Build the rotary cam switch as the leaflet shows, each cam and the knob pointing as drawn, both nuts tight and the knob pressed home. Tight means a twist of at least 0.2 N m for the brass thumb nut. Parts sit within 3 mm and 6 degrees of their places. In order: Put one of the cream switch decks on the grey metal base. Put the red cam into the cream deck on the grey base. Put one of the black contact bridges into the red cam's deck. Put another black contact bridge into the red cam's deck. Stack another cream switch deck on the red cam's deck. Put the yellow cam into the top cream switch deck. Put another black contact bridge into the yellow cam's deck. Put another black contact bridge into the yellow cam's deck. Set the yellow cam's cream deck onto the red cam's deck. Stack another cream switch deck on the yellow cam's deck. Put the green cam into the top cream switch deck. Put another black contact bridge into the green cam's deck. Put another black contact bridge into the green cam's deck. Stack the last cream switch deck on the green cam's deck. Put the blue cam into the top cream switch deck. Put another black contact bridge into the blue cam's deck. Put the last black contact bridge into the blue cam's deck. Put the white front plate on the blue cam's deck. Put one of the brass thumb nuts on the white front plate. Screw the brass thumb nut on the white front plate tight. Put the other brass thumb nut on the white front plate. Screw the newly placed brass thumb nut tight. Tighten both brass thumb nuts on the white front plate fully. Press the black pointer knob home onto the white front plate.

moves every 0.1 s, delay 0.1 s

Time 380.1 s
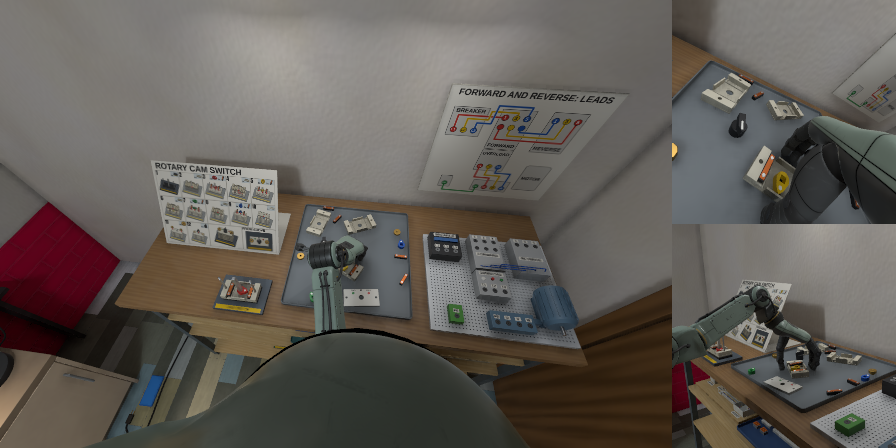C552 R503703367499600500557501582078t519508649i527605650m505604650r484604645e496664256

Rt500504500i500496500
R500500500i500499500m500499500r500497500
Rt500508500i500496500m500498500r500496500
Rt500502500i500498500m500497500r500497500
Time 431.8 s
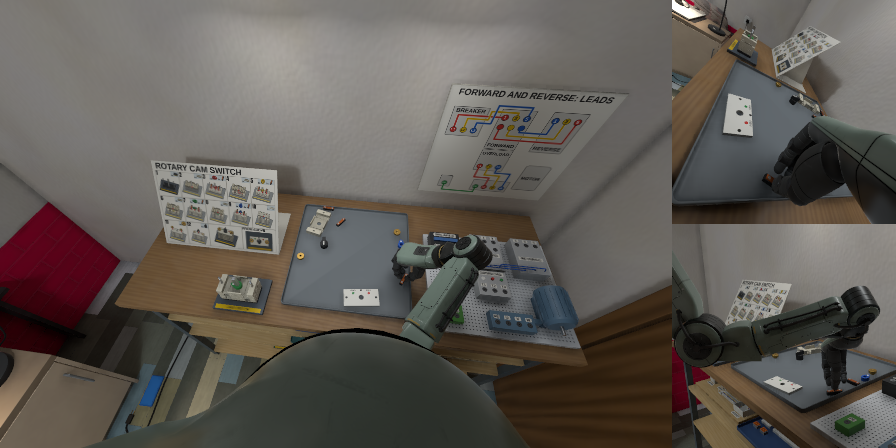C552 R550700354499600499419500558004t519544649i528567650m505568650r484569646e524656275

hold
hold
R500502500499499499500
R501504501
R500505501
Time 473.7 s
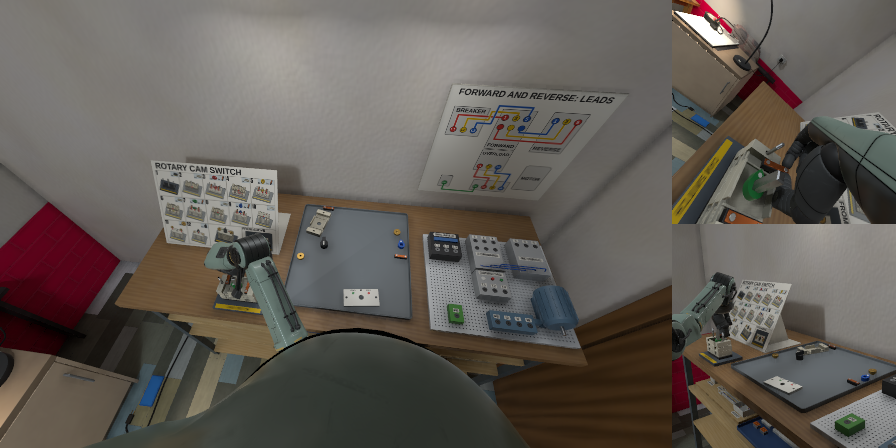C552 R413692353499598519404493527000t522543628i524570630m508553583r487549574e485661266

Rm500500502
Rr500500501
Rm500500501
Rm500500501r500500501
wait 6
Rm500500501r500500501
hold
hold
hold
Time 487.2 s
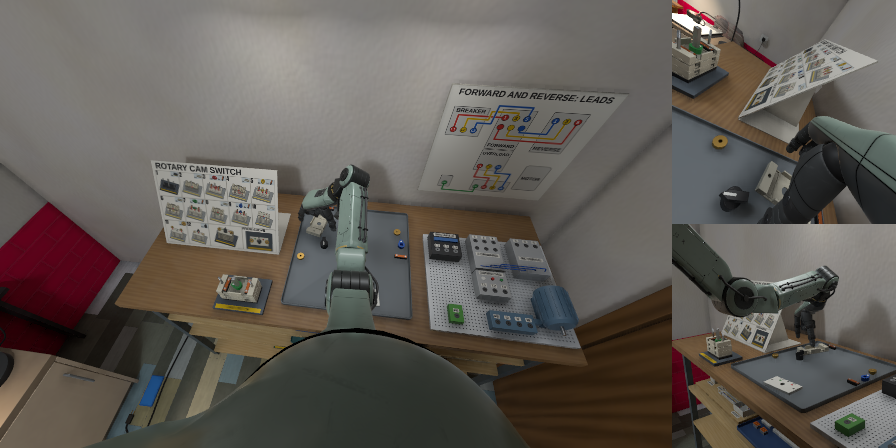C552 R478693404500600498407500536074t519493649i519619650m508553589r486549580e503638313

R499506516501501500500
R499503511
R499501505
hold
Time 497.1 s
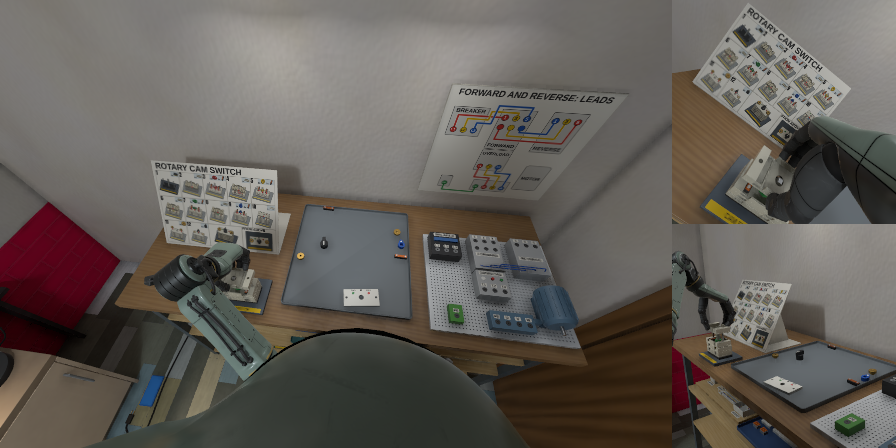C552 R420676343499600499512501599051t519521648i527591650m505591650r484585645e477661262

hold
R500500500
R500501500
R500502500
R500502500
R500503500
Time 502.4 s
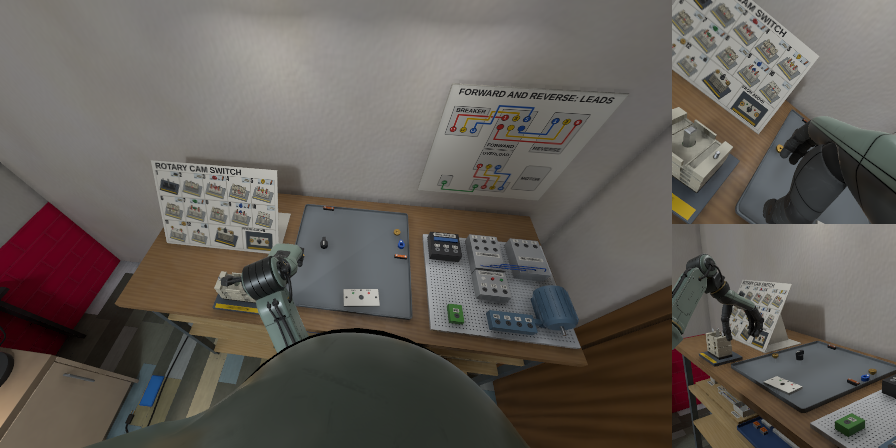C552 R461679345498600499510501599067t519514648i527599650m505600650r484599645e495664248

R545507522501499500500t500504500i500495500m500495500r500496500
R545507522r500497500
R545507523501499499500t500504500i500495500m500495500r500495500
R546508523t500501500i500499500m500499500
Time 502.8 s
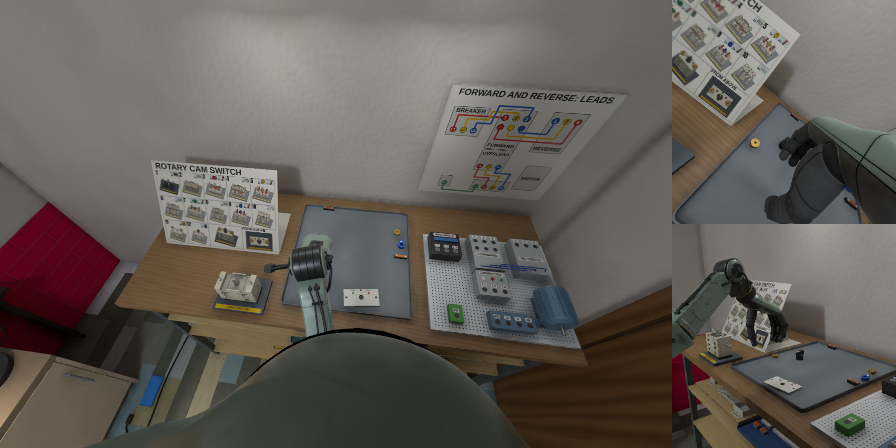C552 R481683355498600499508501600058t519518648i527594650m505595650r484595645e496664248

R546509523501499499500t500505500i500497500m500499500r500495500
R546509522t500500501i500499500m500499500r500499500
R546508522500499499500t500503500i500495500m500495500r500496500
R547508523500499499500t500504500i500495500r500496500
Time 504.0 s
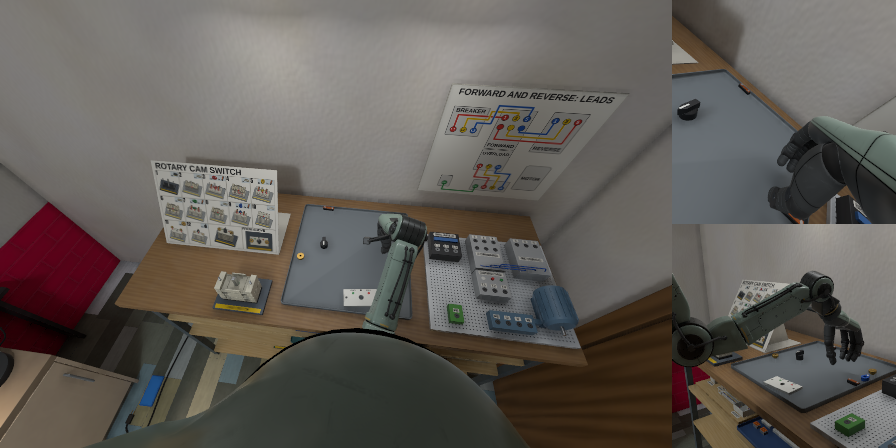C552 R537693381498600499502501600032t520531648i527581649m505583649r484583645e509659274

R519506508t500506499i500496499m500498500
R518506508t500499500i500500501m499500500
R519507508i500502500
R519507508
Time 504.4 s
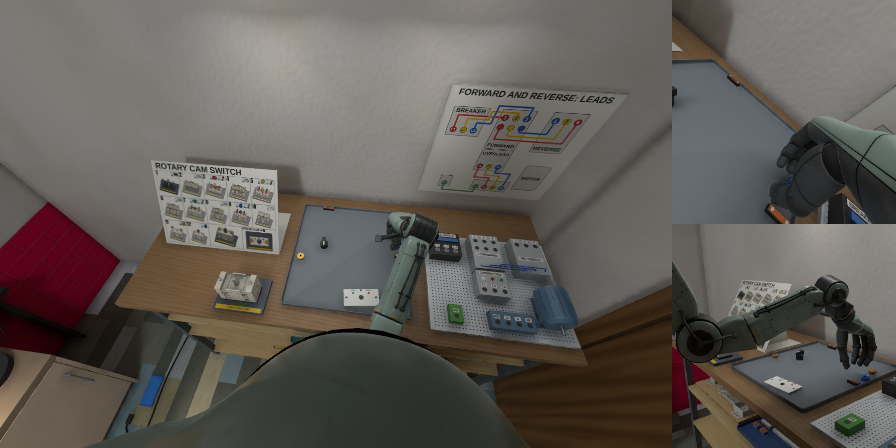C552 R545696385498600499502501600028t520534648i527580650m505582649r484583645e513657278

R518507507i500501500
R515505506m501500500
R510503504
R505501502
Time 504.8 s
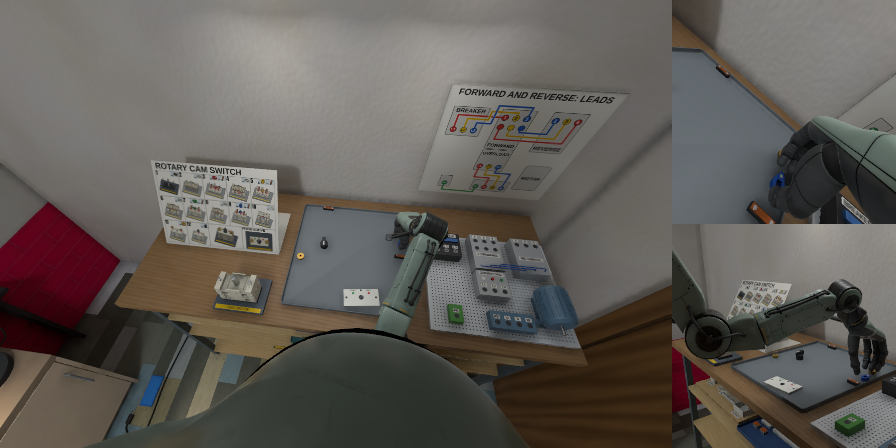C552 R553699388498600499502501600032t520531648i527582650m505582649r484583645e518655283

hold
hold
R500502499501501500500t500501500i500499500m500499500r500499500
R500504499t500502500i500498500m499500500r500498500
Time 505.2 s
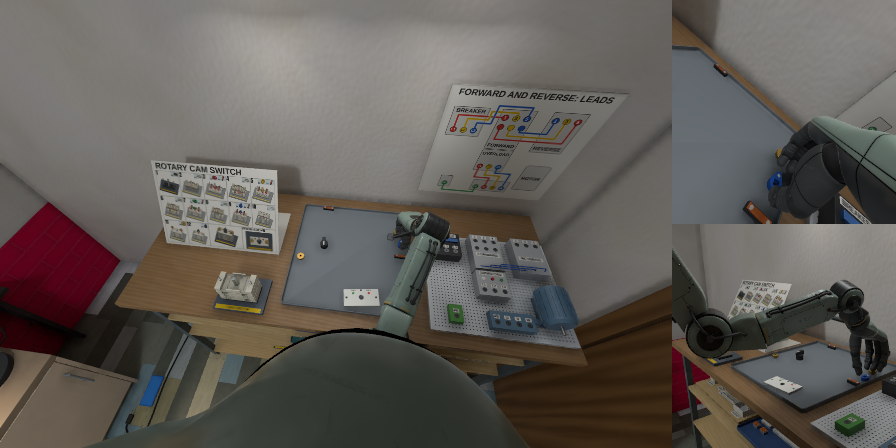C552 R554699388499600500503500600032t520531648i527582650m506582649r484583645e518655282

R501506500t500503500i500497499r500498500
R501506500t500501501i500498500m500498501r500497500
R500505500t500501500m501500500
R500504500t500502500i500498500m500499500r500497500
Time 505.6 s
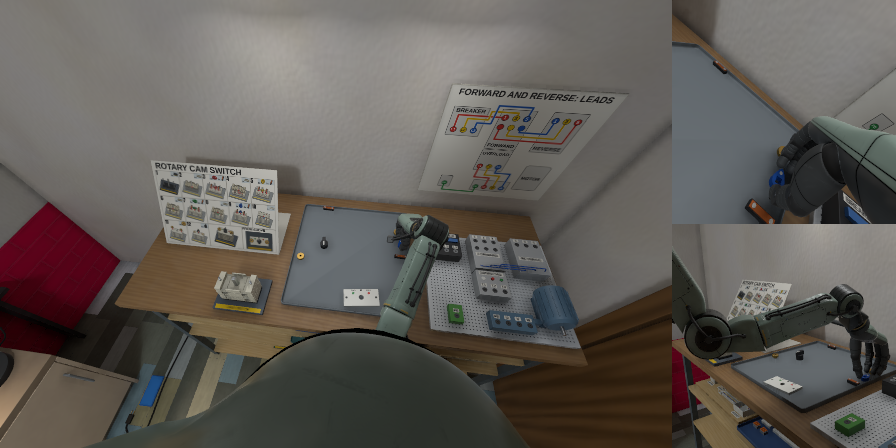C552 R554702388498600500503500600028t520533649i527579650m505581650r484580645e517655282

R500503500i500498500m500497500
Rm500499500
Rt500503500i500499500m500499500
Rt500502500i500498500m500498500r500498500
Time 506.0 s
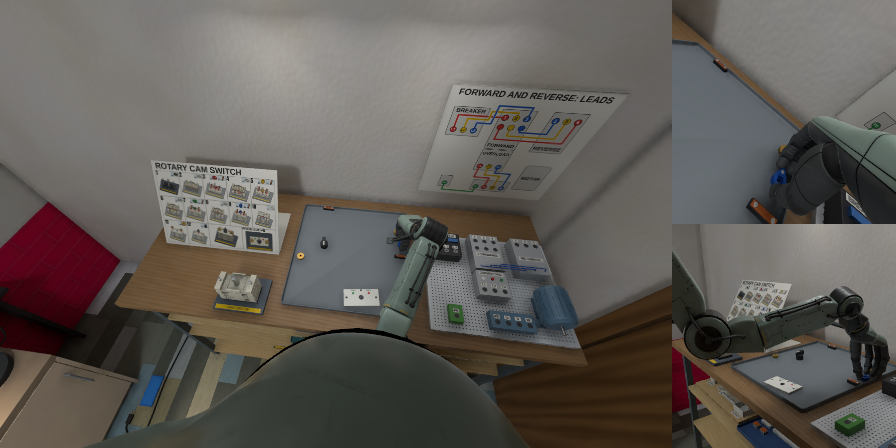C552 R554703388499600500503500600025t520534649i527577650m505579650r484578645e517655282

Rt500504500i500495500m500495500r500495500
Rt499504500m500495500
Rt499500500i500499500m500499500
Rt500503499i500498499m500499499r500496500
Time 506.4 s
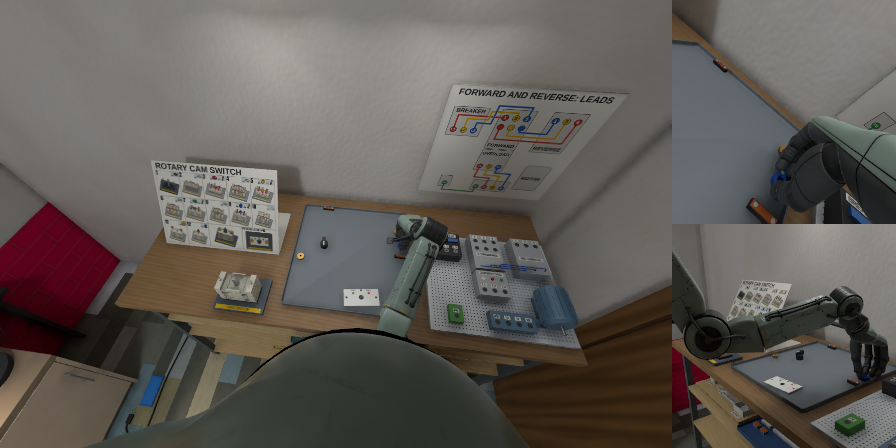C552 R554702388499600500503500600017t520538649i527573650m505575650r484573645e517655282

hold
Rr500501500
Rt500502500m500499500r500498500
Rt500502500
hold
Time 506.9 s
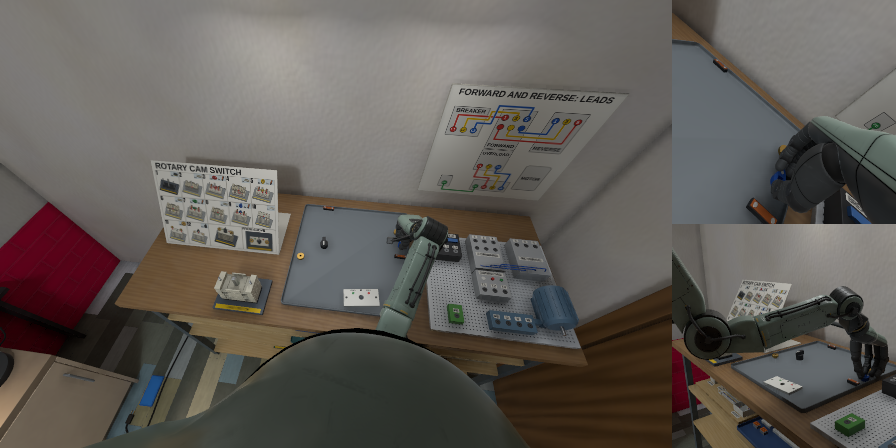C552 R554702388499600500503500600015t520540648i527572649m505575649r484571646e517655282

hold
hold
R498501500
R497501500
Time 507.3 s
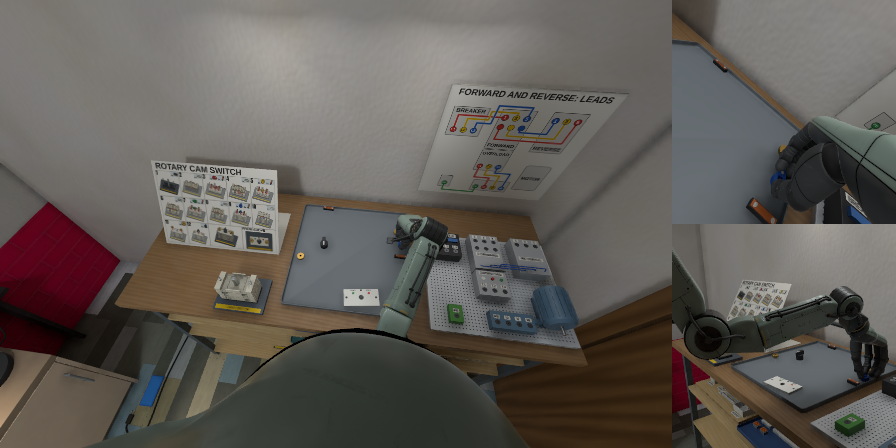C552 R554702388499600500503500600014t520540648i527572649m505575650r484569646e517655282

R496500500
R495500500
R494501501
R494501501
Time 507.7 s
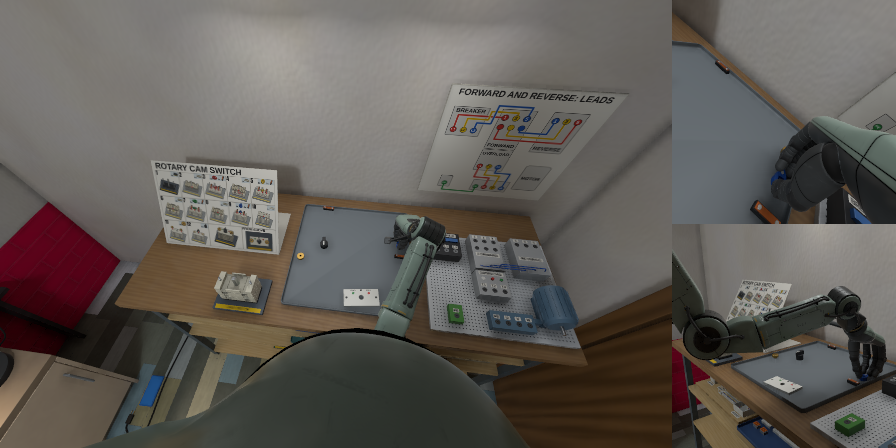C552 R552702388499600500503500600014t519540648i527572649m505575650r484569645e517655281

R494500500
R494501500
R495501500
R497501500
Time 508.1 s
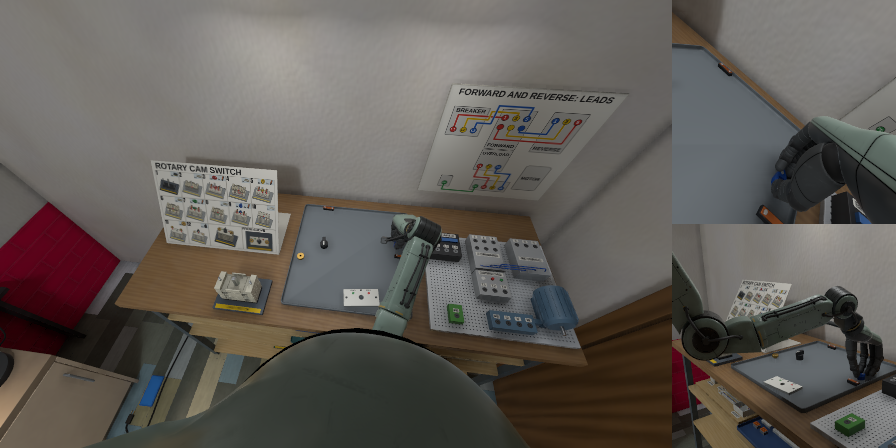C552 R549702389499600500503500600014t519541648i527572649m505575650r484569645e516656281

R498501500
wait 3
Rt501500500r500501500
Rt500496500i500504501m500502500r499506500
Rt500492501i500508501m500505500r500511500
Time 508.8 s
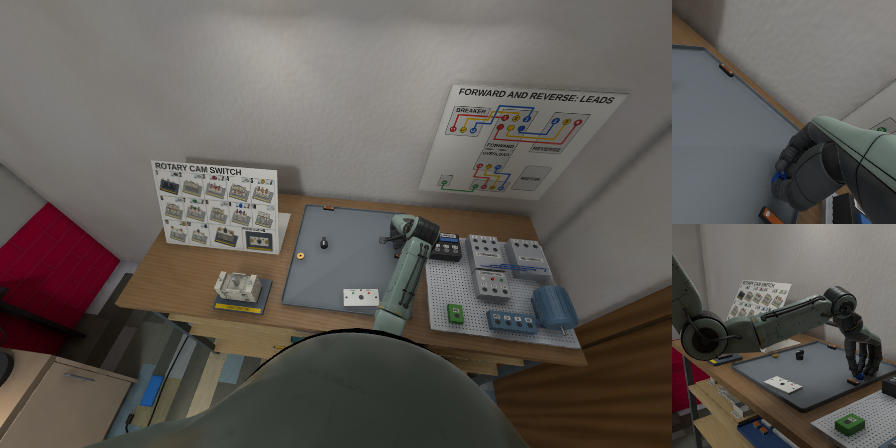C552 R549703389499600500503500600014t519540648i527572649m505575650r484569645e515656281

Rt500491501i500509501m500506500r500511500
hold
Rt500497500
Rr500501500
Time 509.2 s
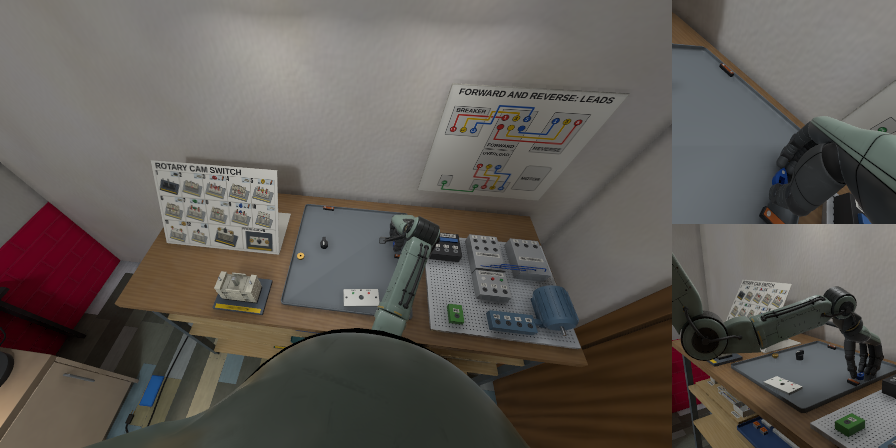C552 R549703389499600500503500600029t519532649i527580650m505581650r484580645e515656280

hold
R501500500500498500500
R501501500500496500500
R501502500500496500500
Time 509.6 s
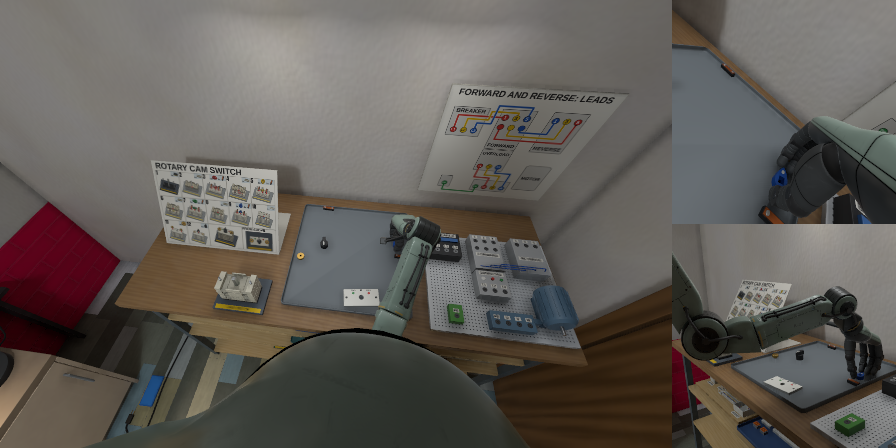C552 R549703389499600500501500600031t519531649i527581650m505581650r484581646e515656281

R500503500500497500500
R500502500
R500502500
hold
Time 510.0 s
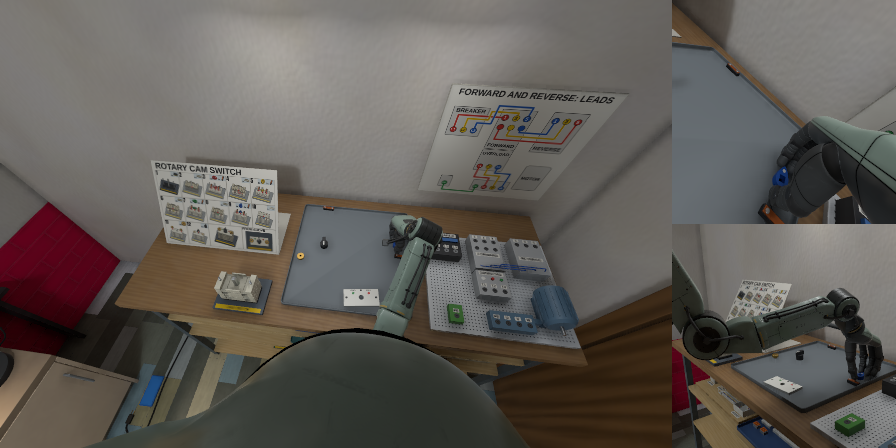C552 R549704389499600500498500600031t519531649i527581650m505581650r484581646e516656281

R500502500
Rt500502500i500497500m500499500r500498500
Rt500505500i500494500m500496501r500495500
Rt500505500i500494500r500495500
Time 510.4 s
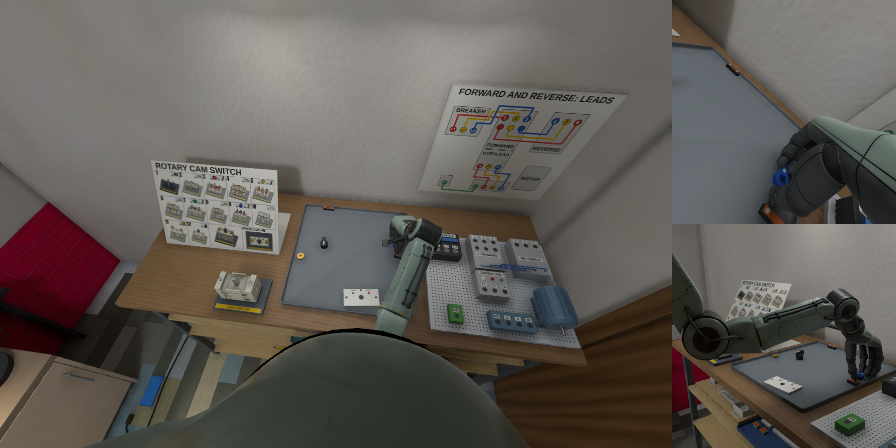C552 R549704389499600500498500600029t519532649i527580650m505579649r484580646e516656281

Rt500505500i500495500m500496501r500495500
Rt500503499i500498499m500500499r500495500
Rt501507498i500496499m500499499
Rt501510497i500495498m500499498
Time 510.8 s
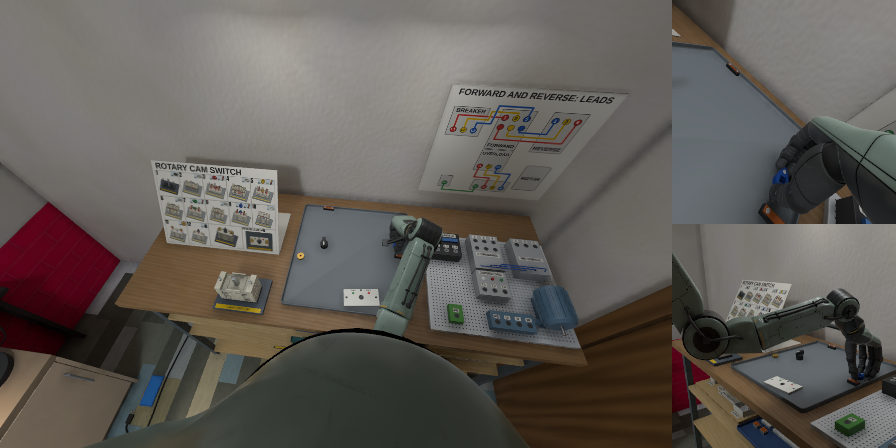C552 R549704389499600500498500600023t519534649i527576650m505577650r484574646e516656281

Rt501509498r500499500
Rt500508498m500497499r500498500
hold
Rm501496499
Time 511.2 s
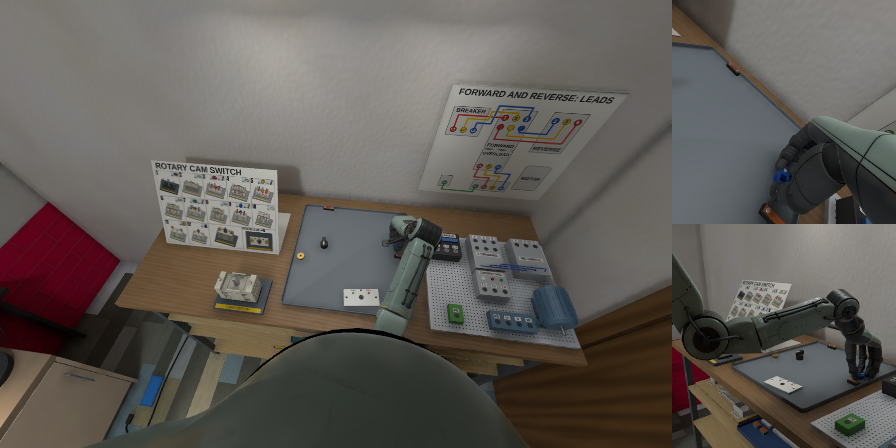C552 R549704389499600500498500600019t520537648i528574649m505577649r484571646e516656281

hold
hold
hold
hold
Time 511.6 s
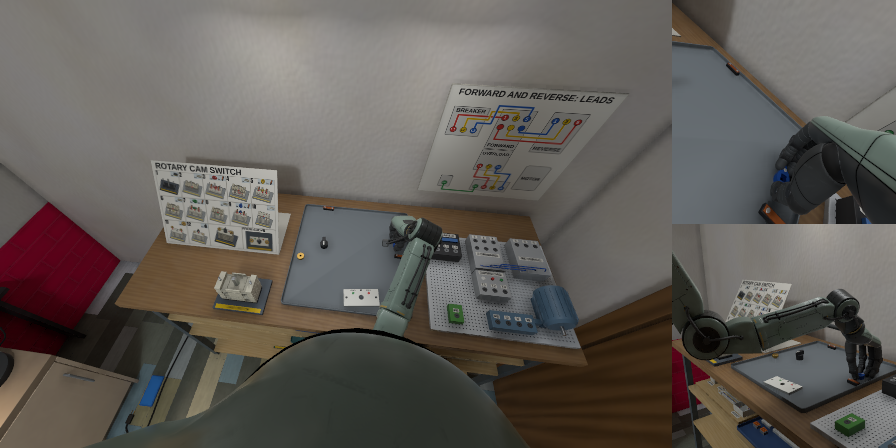C552 R549704389499600500498500600019t520537648i528574649m505577649r484571646e516656281

R500496500
R500492500
R500490501
R499489500
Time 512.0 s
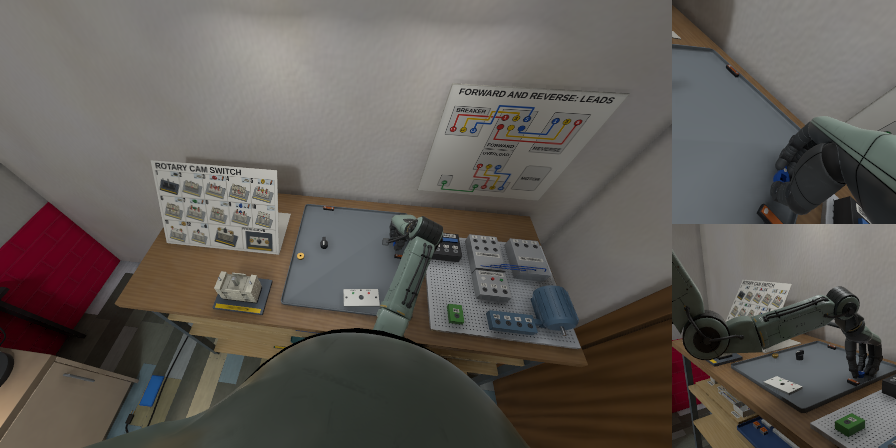C552 R549702388499600500498500600019t520537648i528574649m505577649r484571646e516655281

R498490499
R496492499
R491493498
R485493495499501500500
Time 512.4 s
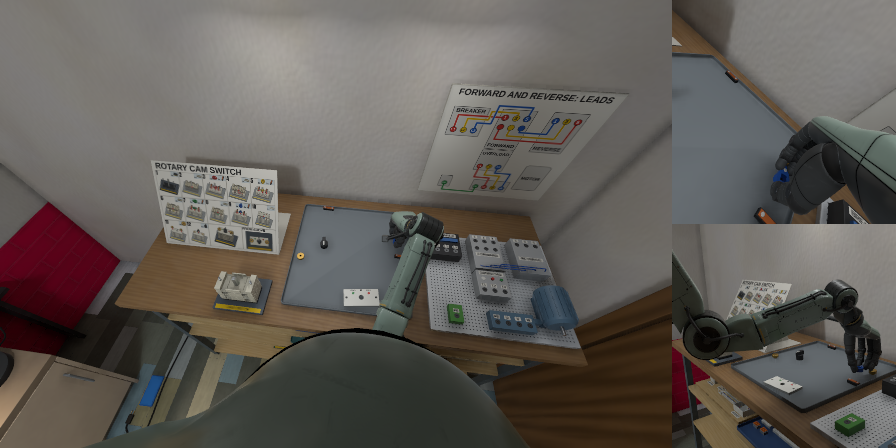C552 R548698388499600500498500600019t520537648i528574649m505577649r484571646e516655281

R478493491499502500500
R471492489500502500500
R465491487
R460490486500502500500
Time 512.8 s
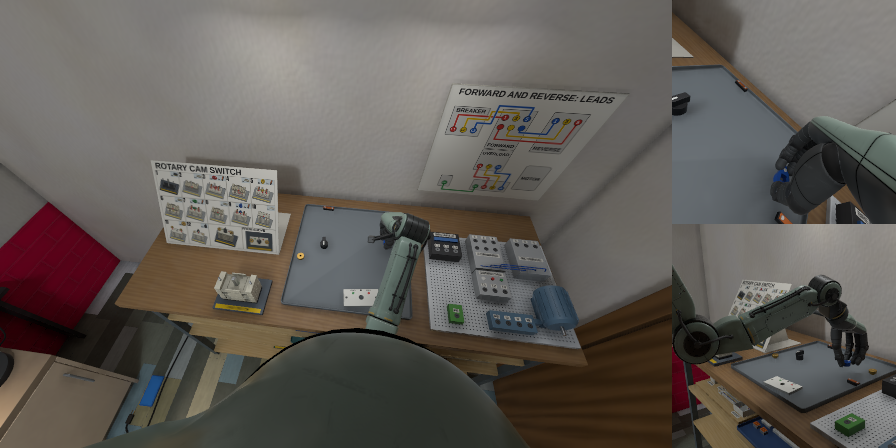C552 R537695384499600500500500600019t520537648i528574649m505577649r484571646e511658277

R457490485
R455489484499502501500
R455489484499502501500
R455488484500502500500
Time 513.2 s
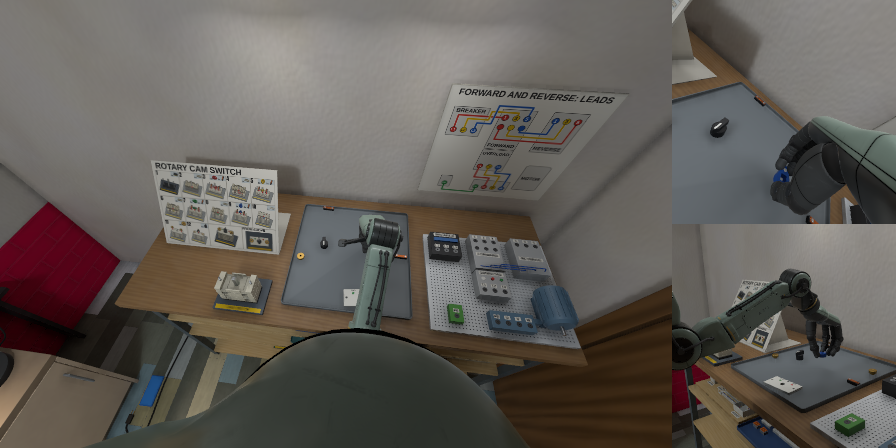C552 R518690377499600500504500600019t520537648i528574649m505577649r484571646e504661268

R455488484500502500500
R455488484499502501500
R454489484499502501500
R453489485499502501500
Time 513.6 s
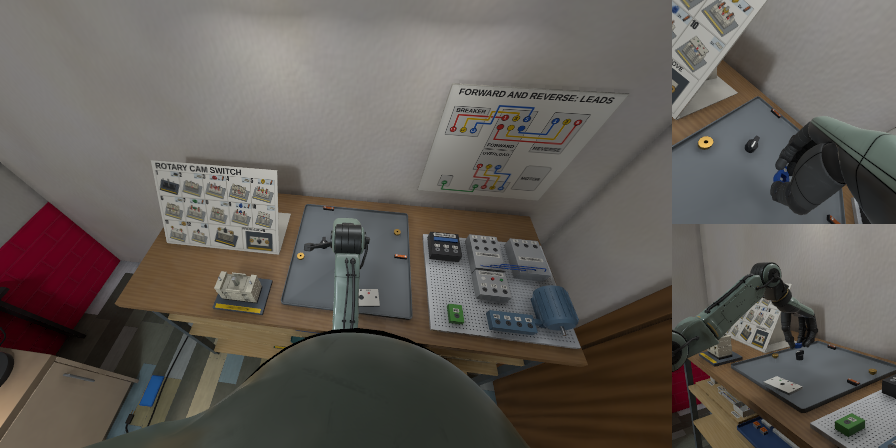C552 R495684369499600500508500600019t520537648i528574649m505577649r484571646e497663260

R454489485499502501500
R455488485500502501500
R455488484500502500500
R455489484499502500500
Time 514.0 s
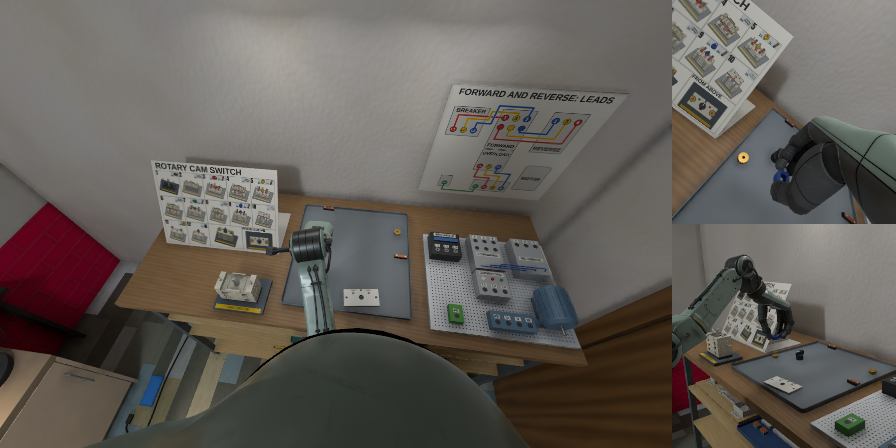C552 R477679363499600500511500599019t520537648i528574649m505577649r484571646e495663258

R455489485499502501500
R456488485
R458489485499501501500
R461490486499502501500
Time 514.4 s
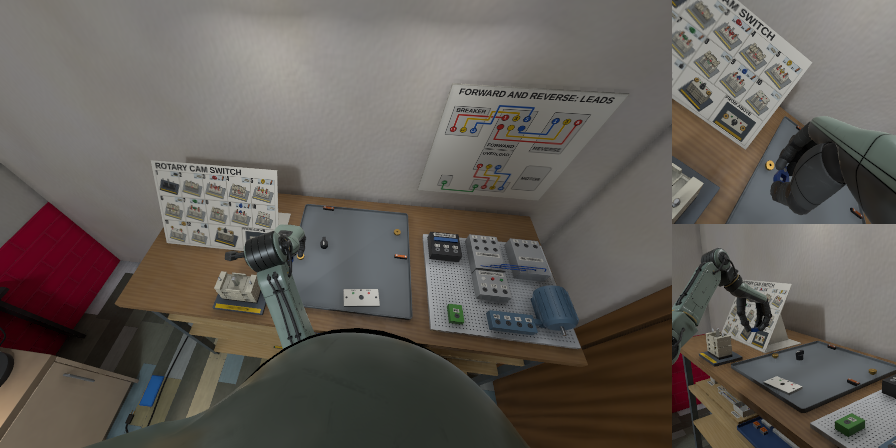C552 R457674356499600500514500599019t520537648i528574649m505577649r484571646e490663259

R466493488
R471497490500501500500
R473499491500501500500
R474501490
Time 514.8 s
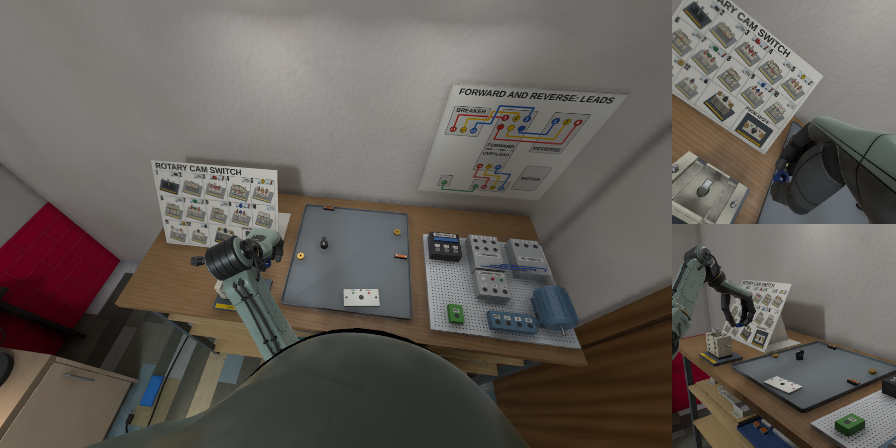C552 R443672351499600500516500599019t520537648i528574649m505577649r484571646e485662262

R474502490499501500500
R474501491t501506499m500495499
R474500491500501501500
R476501491
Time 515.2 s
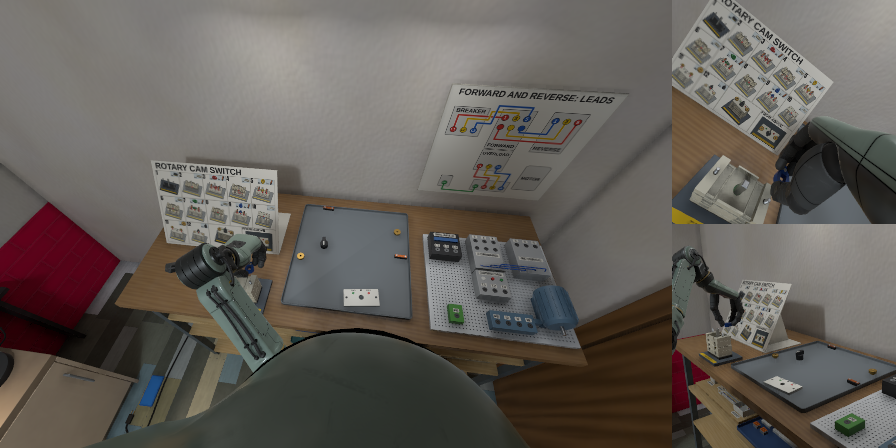C552 R431672347499600500518500598019t520537648i528574649m505577650r484571646e480661263

R481501493
R486501495
R490503496
R492504497
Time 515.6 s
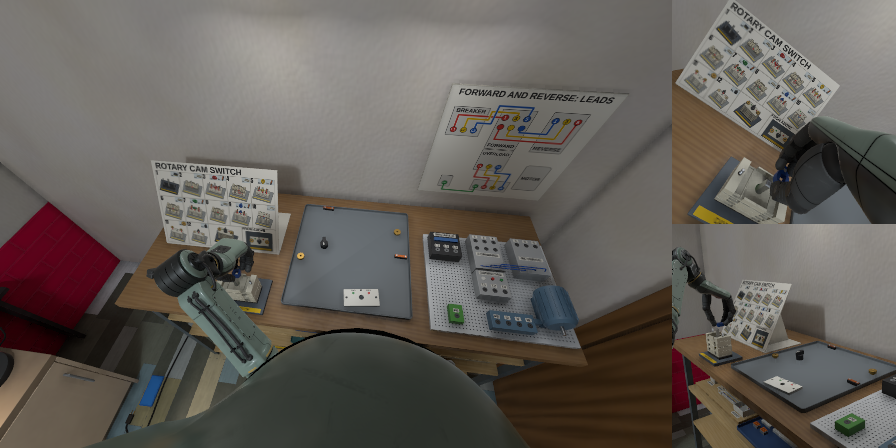C552 R423673344499600500519500598019t520537648i528574649m505576650r484571646e476660263

R493504498
R495504498
R497503499
hold
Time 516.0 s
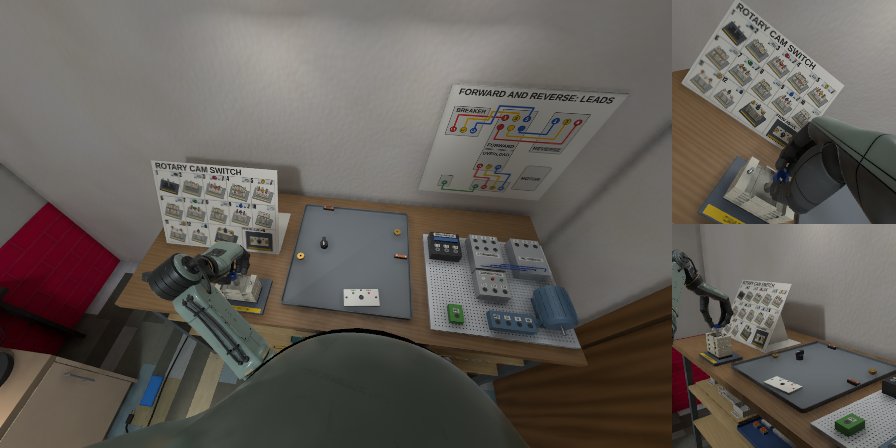C552 R420675343499600500518500598019t520537648i528574649m505576650r484571646e475660263

hold
hold
R501500499500497500500
R502500498500494500500
R502501499500495500500t499507499m501495498
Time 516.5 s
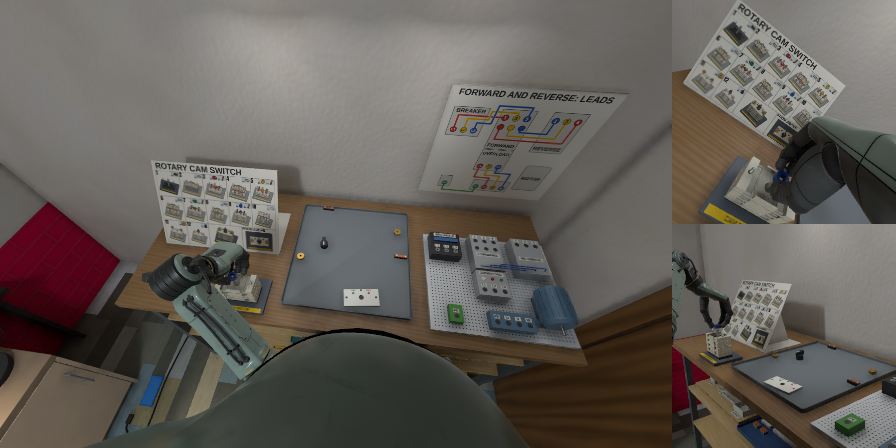C552 R420675342498600500517500599019t520537648i528574649m505576650r484571646e476660263

hold
R500502500
R499502500
R499502500
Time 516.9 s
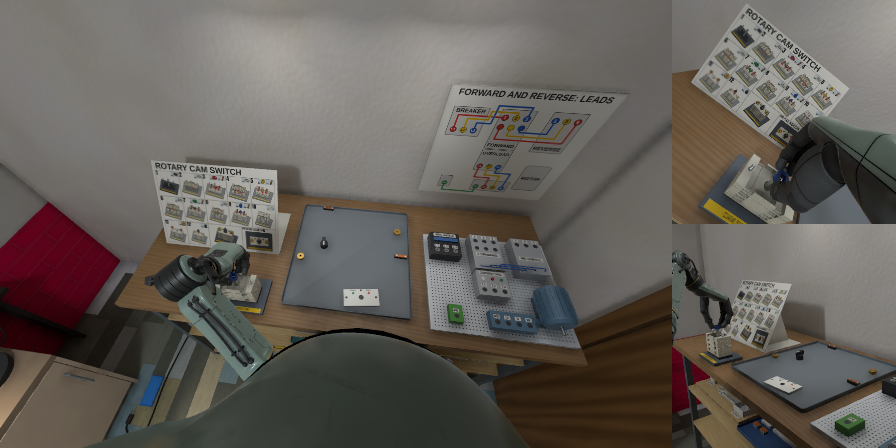C552 R421675342498600500512500599019t520537649i528573649m505576650r484571646e477661262

R500502500
R501502500
R500502500
R500502500
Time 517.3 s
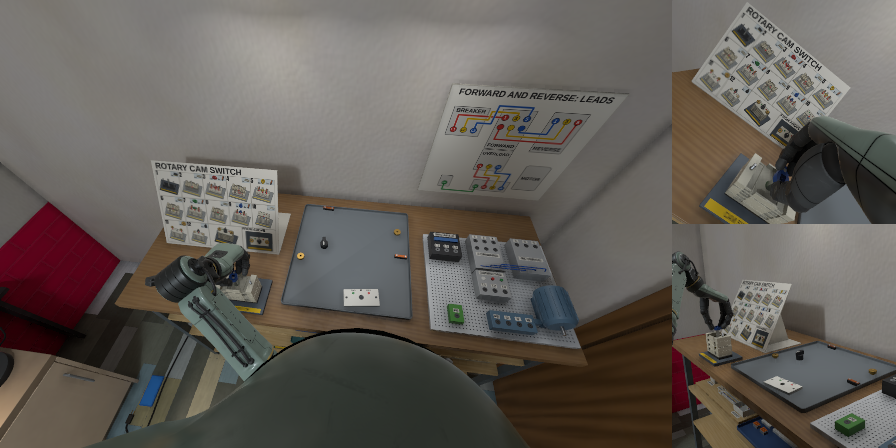C552 R420676342498600500512500599019t520537649i528573649m505576650r484571646e477661262

R500502500
R500503500
hold
R500501500
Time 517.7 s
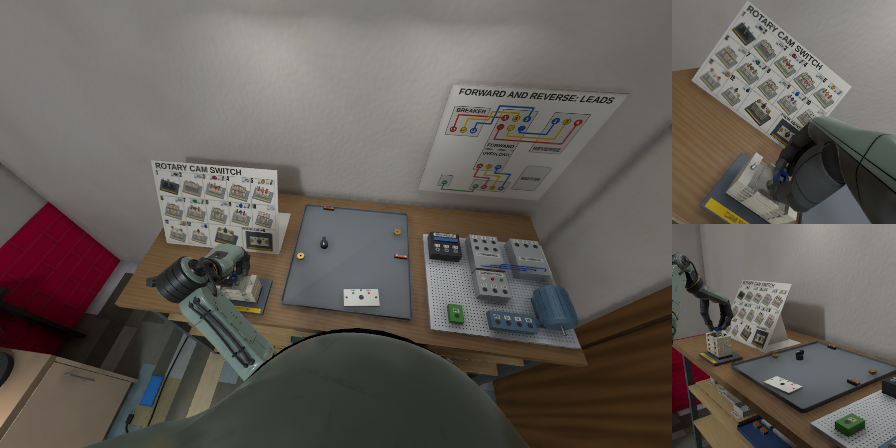C552 R420678342499600500512500599019t520537649i528573649m505576650r484571646e478661261

hold
hold
hold
R501503500t501510497i499497500
R501505500
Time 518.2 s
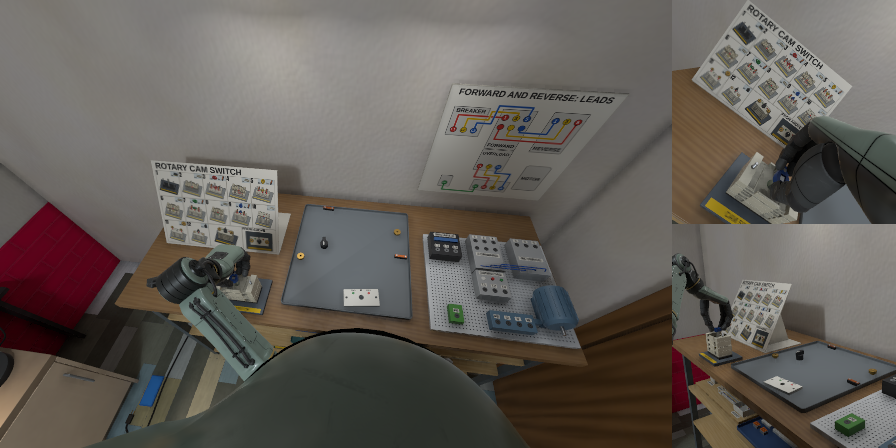C552 R420678342498600500512500599019t520537649i528573649m505576650r484571646e478661261

R500506500t501512496i499495499m500493497r500498500
R500507500t500511497
R500506500t500510497
R500505500t500508498i500496499m501495498
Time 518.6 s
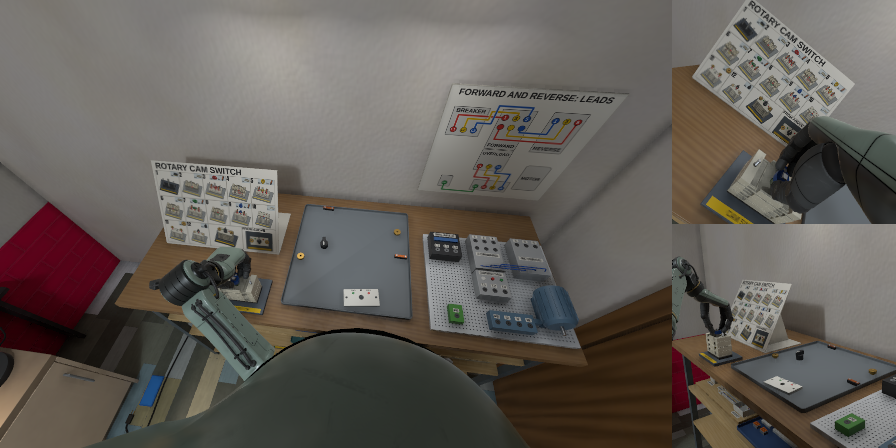C552 R420681342499600500512500599018t520538648i527573650m505576649r484569646e479661261

Rt500503500i500499500m500498500r500501500
Rt500499500i500501500m500501500
Rr500502500
Ri500501500m500501500r500502500
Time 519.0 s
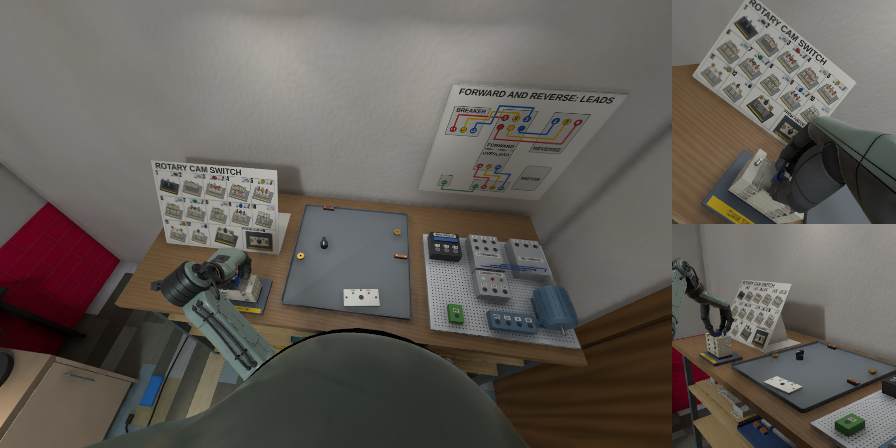C552 R420682342498600500512500599020t520537649i527574650m505577650r484570646e479661260

Rt500499500i500502500m500501500r500502500
Rt500498500i500503500m500503500r500503500
Rt500497500i500503500
Rm501502500
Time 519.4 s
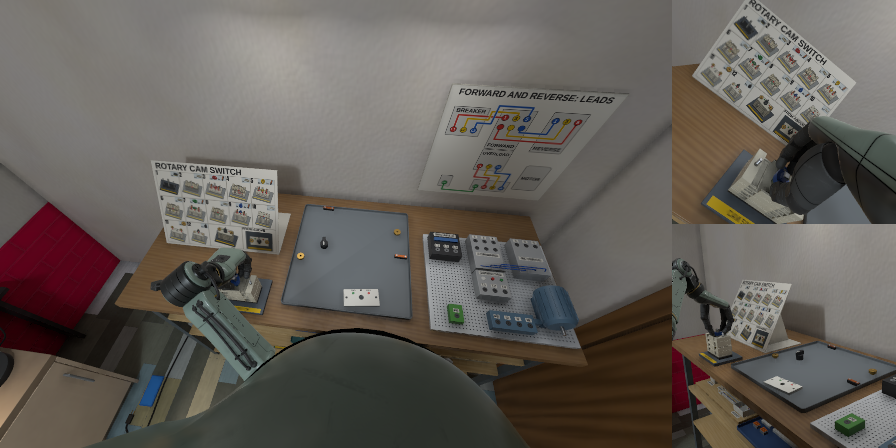C552 R420682342498600500512500599023t520536648i527577650m505579650r484572645e479661260

Rt500497500
Rm500499500
Ri500499500
Rt500497500
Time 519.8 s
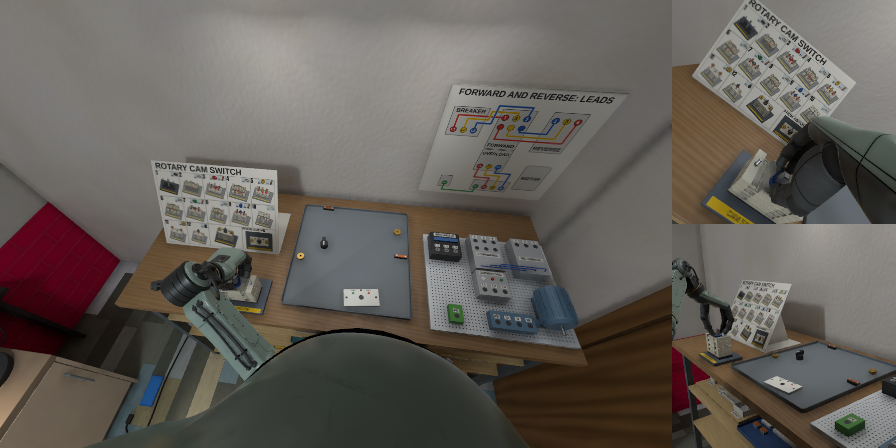C552 R420682342498600500512500599025t520535648i527578650m505580650r484573646e479661260

Rm500499500
hold
Rt500497501
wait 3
R500495500
R501489500
R502485500t500500501i500502500r500502500
